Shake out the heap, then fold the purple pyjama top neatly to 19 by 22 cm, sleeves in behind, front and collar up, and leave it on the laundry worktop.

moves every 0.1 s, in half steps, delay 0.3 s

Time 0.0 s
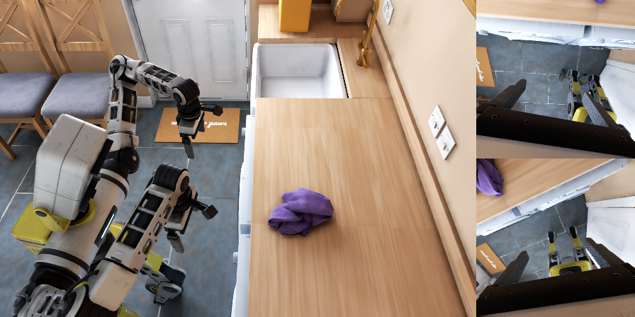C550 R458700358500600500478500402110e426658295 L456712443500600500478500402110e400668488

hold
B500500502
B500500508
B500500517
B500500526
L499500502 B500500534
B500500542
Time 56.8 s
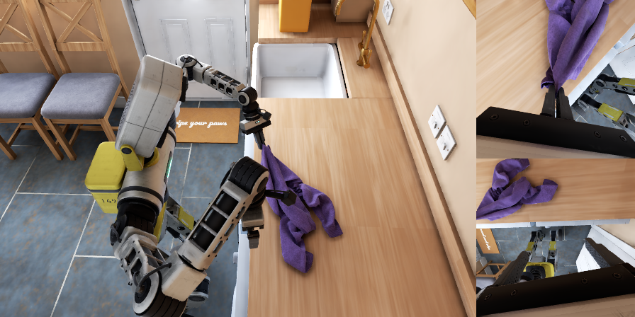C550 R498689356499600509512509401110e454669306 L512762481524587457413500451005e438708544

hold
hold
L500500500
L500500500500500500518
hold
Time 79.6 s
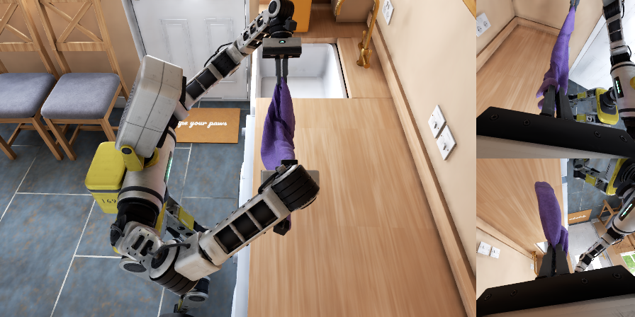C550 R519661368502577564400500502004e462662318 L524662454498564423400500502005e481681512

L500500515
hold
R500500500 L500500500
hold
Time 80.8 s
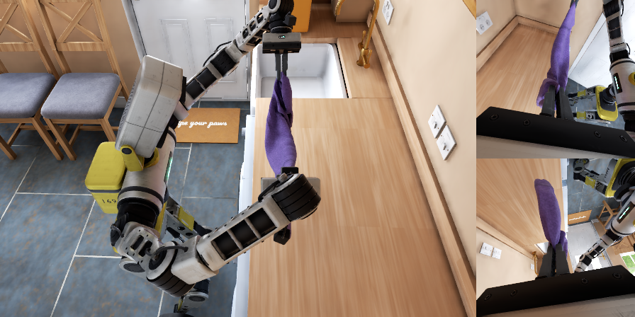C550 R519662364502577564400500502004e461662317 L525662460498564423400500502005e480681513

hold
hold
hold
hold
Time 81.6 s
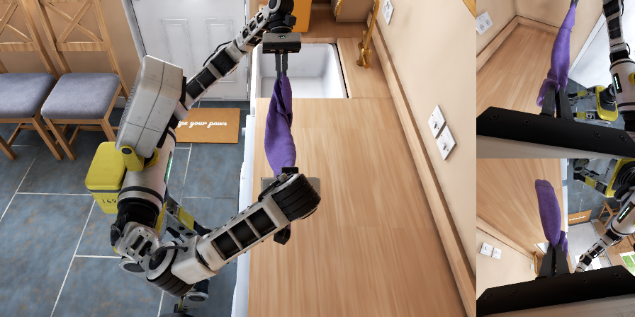C550 R519662364502577564400500502004e461662317 L525662460498564423400500502005e480681513

hold
hold
hold
R503500499499500497500 L502500501501500498500
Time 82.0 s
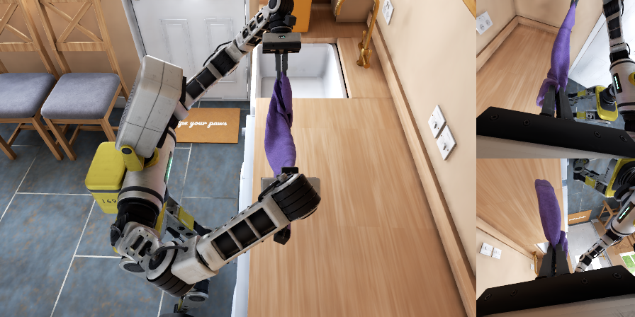C550 R519662364502577564400500502004e461662317 L525662460498564423400500502005e480681513

R512500499495502487500 L510500502506498487500
R520502496493504477500 L519500502511496474500e491488505
R525502494491504472500 L523502502514496469500e490488507
R525500494490506469500 L525502503514496469500e490494507
R527500494490506469500 L527502503514496469500
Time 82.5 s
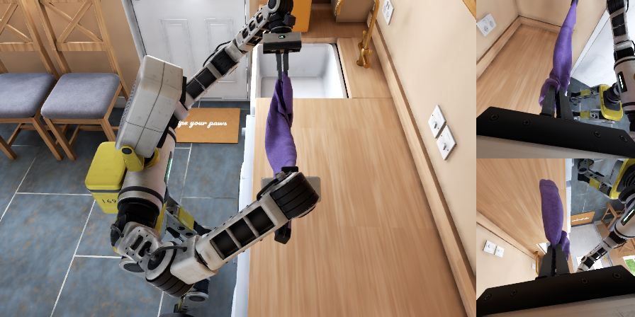C550 R521662364509578562400509504004e459662316 L527662460505567426400509501005e479680514

R527500494490504469500 L525500503514496469500
R527498494490504469500 L526500501514496469500
R525498494490506469500 L525500503514496469490
R524498495491506467500 L525498503514496469500
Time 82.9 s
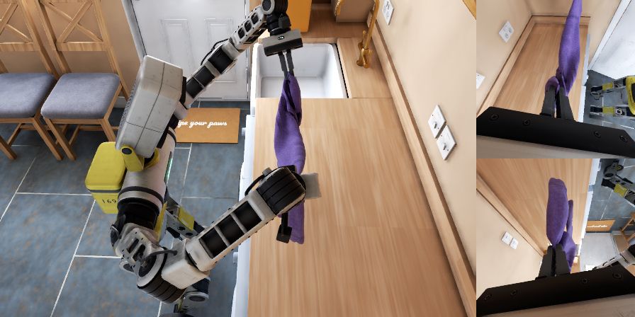C550 R527662363529578555405532505004e456662313 L532662460523571434405532500005e478679515

R524498495492504468500 L525498503514496469500
R525498494492504470500 L525498503515496467500
R524498495491504472500e482502486 L523498502513496471500
R514498498493504481500 L514498502508498482500
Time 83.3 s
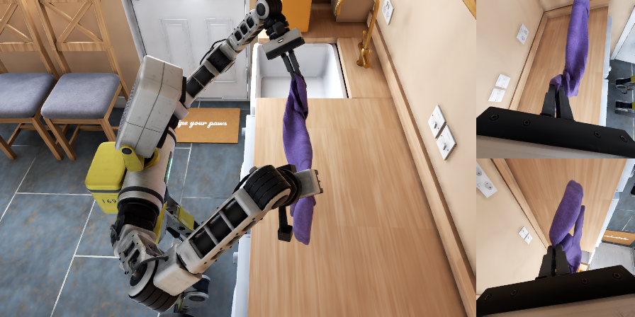C550 R532662361549573548416553505004e452664309 L538662461542570442415553502005e477680517

L504500502
R501500498500500500500
hold
hold
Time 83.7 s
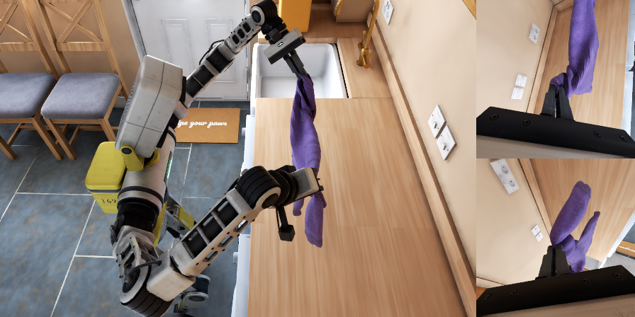C550 R535661361560568543424565504004e450664307 L541662461552567447423564505005e476681518

R518464499 L518462499
R536428498 L538426499
R543416497 L543416497
R529444500 L529444498
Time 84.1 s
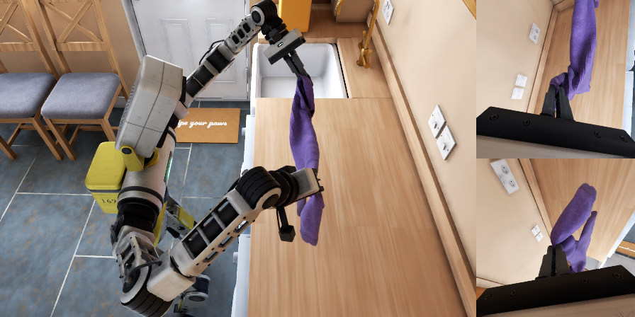C550 R536661360559568543423564504004e450664307 L542661461552567447423564505005e476681518

L509478500
R489524500 L488526501499498497500e493524536
R472564498 L472566503
R462588501e455540425 L463590503
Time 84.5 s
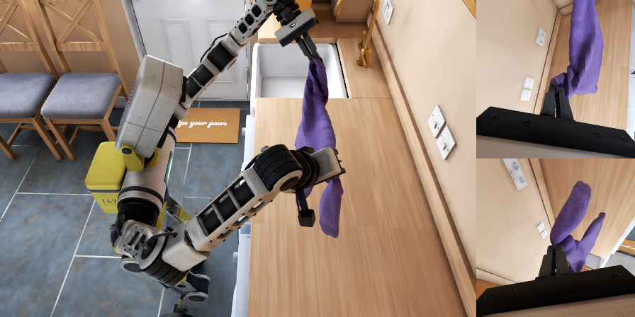C550 R543647360559568544423564504004e458657321 L549647460552567447423564505005e479668503

R460592502 L460592502
R460590502 L458592501
R462588501 L460592502
R473564501 L471566500
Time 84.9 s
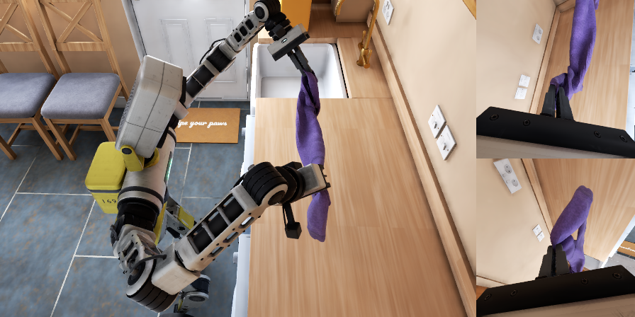C550 R536664361560568543424564504004e450665307 L542664461553566447424565504005e476682519

hold
R509476500 L509476500
R527436499 L529436500e523454464
R536414498 L536414498
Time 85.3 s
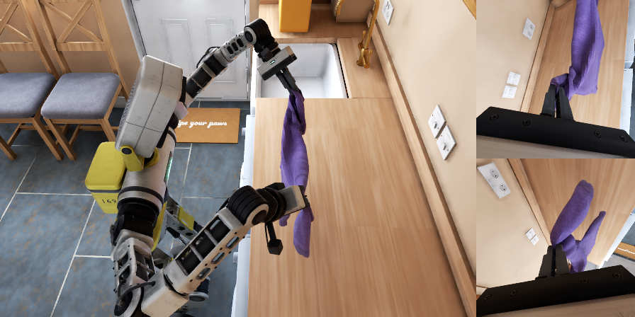C550 R530677361560568543424564504004e445672300 L536677461553566447424564504005e471691527

R538408497e533450559 L538408499
R538408497e534450566 L538408497
R538408499e538454576 L540410498
R529434500 L529434500
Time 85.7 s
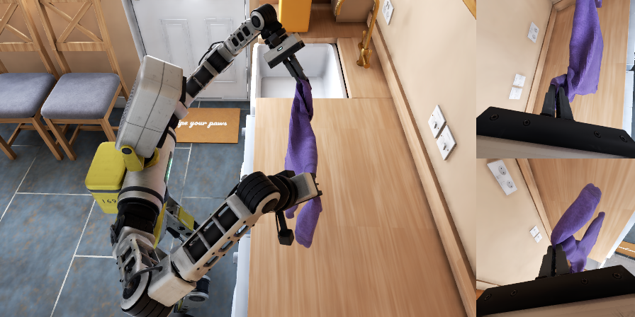C550 R537660360559568544423564504004e452663309 L543660461552567447423564504005e476680517

R513470499 L511470500
R495516498 L494516504
R476560500 L477560503
R465584500 L466586502
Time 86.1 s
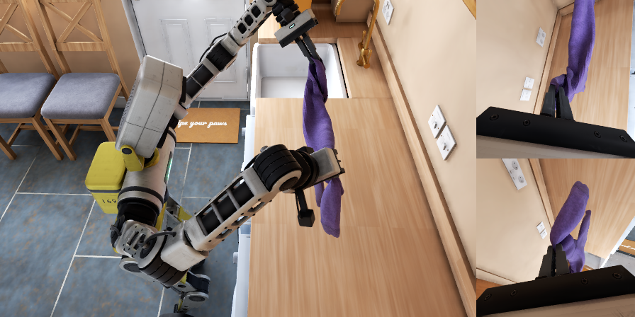C550 R543647360559568544423564504004e457657320 L549647460552567447423564504005e479669505

R460590502 L460592502
R460590502 L458592501e467564569
R460590502 L460592502
R469570501e470532465 L469572501
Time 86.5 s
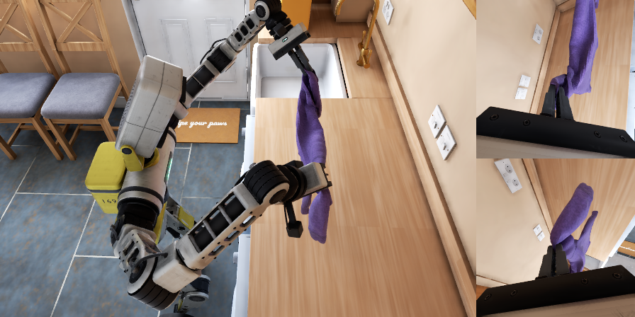C550 R536662361560568543424564504004e451665307 L542663461553566447424565504005e476682518

R485534500 L484534502
R507476499 L506476501
R529414498 L530412501
R533404499 L532404497
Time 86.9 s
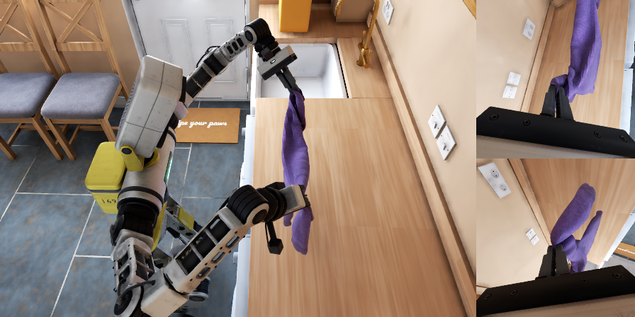C550 R530677361560568543424564504004e445671300 L536677461553566447424564504005e471690527

R517448501 L517450497
L504488500
hold
hold
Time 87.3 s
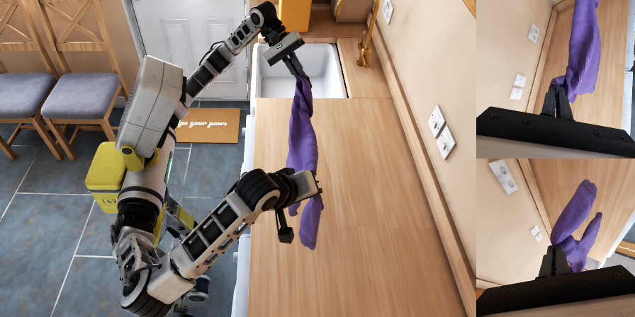C550 R535662361559568544423564504004e450665306 L541662461552567447423564504005e476682519

hold
hold
hold
hold
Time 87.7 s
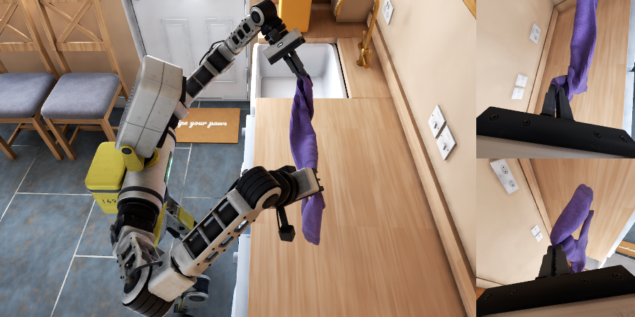C550 R535662361559568544423564504004e450664307 L541662461553566447423564504005e476681518

hold
hold
hold
hold
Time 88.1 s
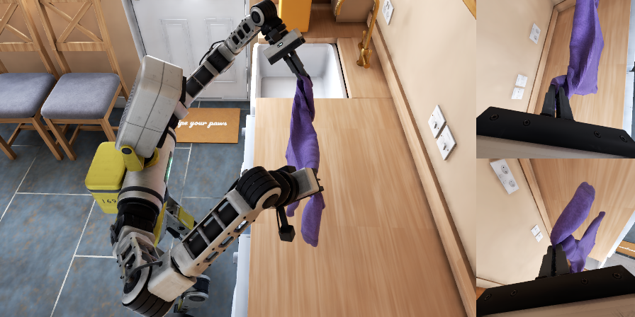C550 R535662361559568544423564504004e450664307 L541662461553566447423564504005e476681518

hold
hold
hold
hold
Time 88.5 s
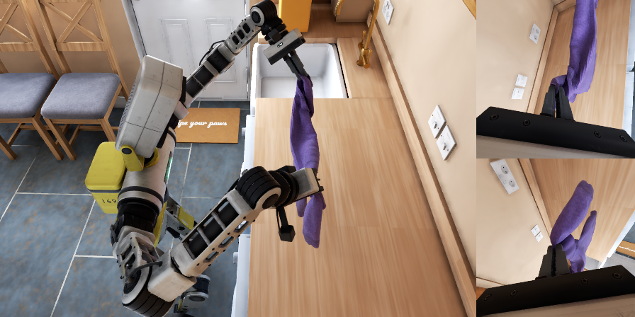C550 R535662361559568544423564504004e450664307 L541662461553566447423564504005e476681518

hold
hold
hold
hold
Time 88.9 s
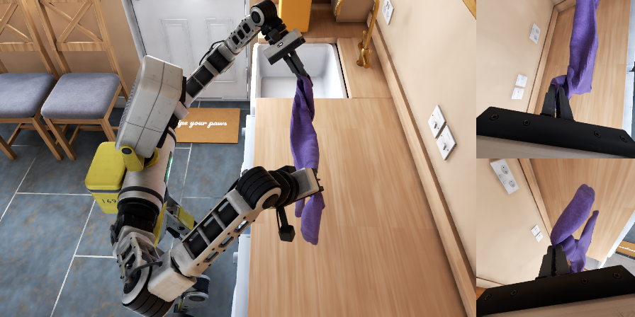C550 R535662361559568544423564504004e450664307 L541662461553566447423564504005e476681518

hold
hold
hold
hold
